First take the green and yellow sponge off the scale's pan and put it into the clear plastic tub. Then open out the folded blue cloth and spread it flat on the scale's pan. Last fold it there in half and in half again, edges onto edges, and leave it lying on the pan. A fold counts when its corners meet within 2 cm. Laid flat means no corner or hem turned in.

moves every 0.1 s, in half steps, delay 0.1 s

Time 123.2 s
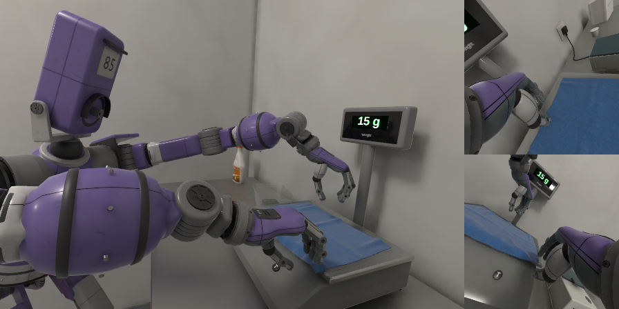C511 R532564335552585512582447519028t515525624i521569626m504569625r487569622e422528289 L569552384509600497405509530030t516476624i521431625m504431625r488430621e483524436

hold
hold
hold
R500498500
R498498500
hold
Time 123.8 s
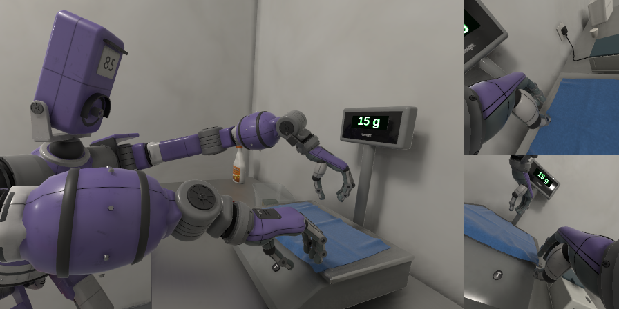C511 R532564335552585512582447519028t515525624i521569626m504569625r487569622e422528289 L569552384508600497405509530030t516476624i521431625m504431625r488430621e483524436

hold
hold
L498520502502494504500
L494538506502490508500
L494550508504488508500
L494546508502490508500
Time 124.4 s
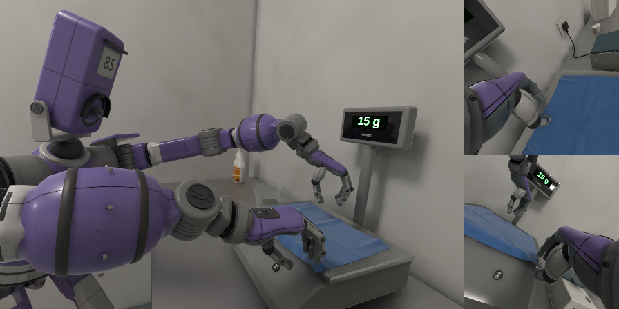C511 R531564335552585512582447519028t515525624i521569626m504569625r487569622e421528289 L568556384506600498404506527030t516476624i521431625m504431625r488430621e484525436

L496538504502494506500
L498530502
L498524500
L500522500
L500512500
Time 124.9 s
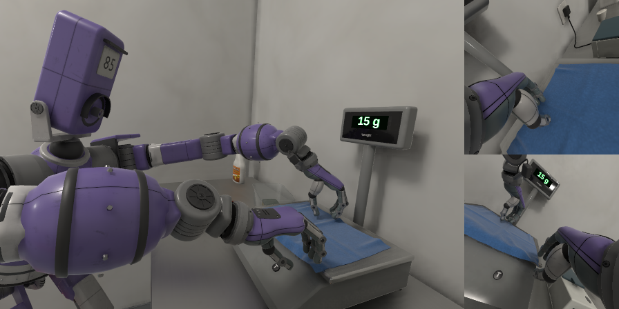C511 R531564335552585512582447519028t515525624i521569626m504569625r487569622e421528289 L567566385502600500402502522030t516476624i521431625m504431625r488430621e484529438

L500504500
Lr500502500
Lt500494499i500503499m500501499r500505500
L502500500t500488498i500506499m500503499
L508500502t501486497i500507498m500504499
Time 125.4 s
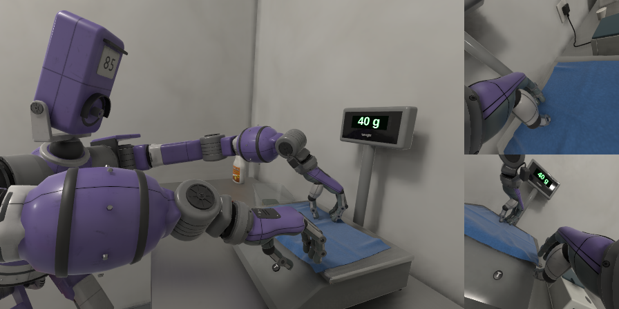C511 R531564335552585512582447519028t515525624i521569626m504569625r487569622e421528289 L567567385502600500402502522029t516475624i521432625m504431625r488432621e484530438

L514500506500502500500t499505501i500497501m500499501r500496500
L518500506
L518500506500504500500
L514500504t500504501
hold
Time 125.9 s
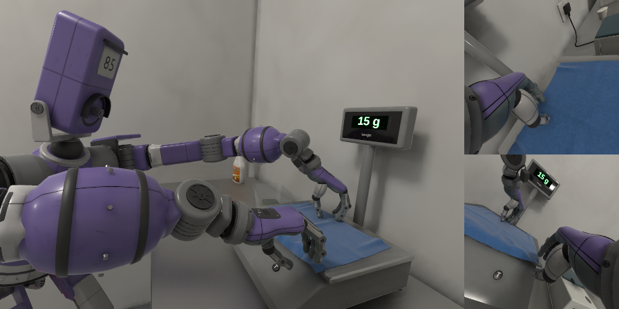C511 R531564335552585512582447519028t515525624i521569626m504569625r487569622e421528289 L570567387501600500403501524028t515475624i521431625m504431625r488430621e485531435

L502500500
hold
hold
hold
L496488500500498500500
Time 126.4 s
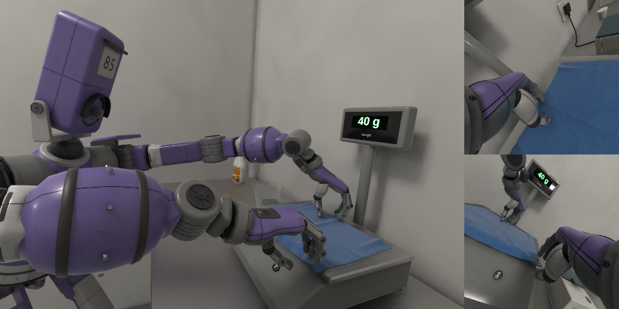C511 R531564335552585512582447519028t515525624i521569626m504569625r487569622e421528289 L571567387502600500403502524030t515476624i521431625m504431625r488430621e485531434

L490478498498496500500
L478480493498496498500
L466492489
L468504491
L476512493
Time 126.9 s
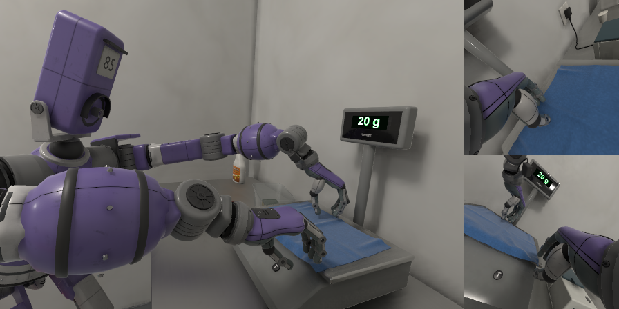C511 R531564335552585512582447519028t515525624i521569626m504569625r487569622e421528289 L567564386503600499402503522030t515476624i521431625m504431625r488430621e484529438

L488518496500500502500
L496518498
L500512500
hold
L502504500
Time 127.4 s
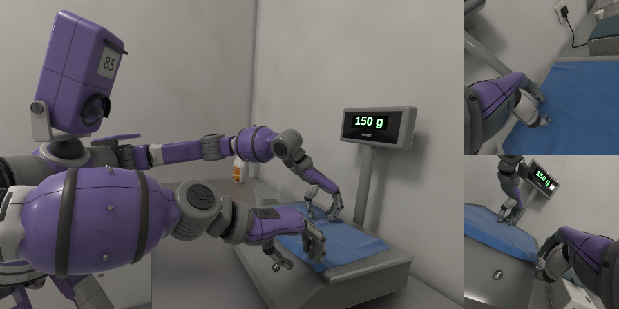C511 R531564335552585512582447519028t515525624i521569626m504569625r487569622e421528289 L564567385502600499402502522030t515476624i521431625m504431625r488430621e484530441

hold
hold
L508504502
L516504506500502500500
L522504507500504500500
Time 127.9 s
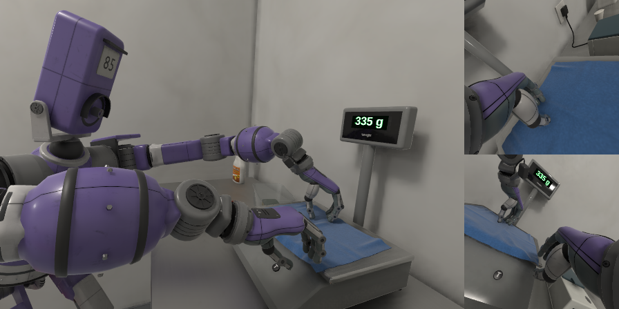C511 R531564335552585512582447519028t515525624i521569626m504569625r487569622e421528289 L564567385502600499402502522030t515476624i521431625m504431625r488430621e484530440

L522504507500504500500
L520504507502504498500
L518504506
L512504504500502500500t500499500
hold
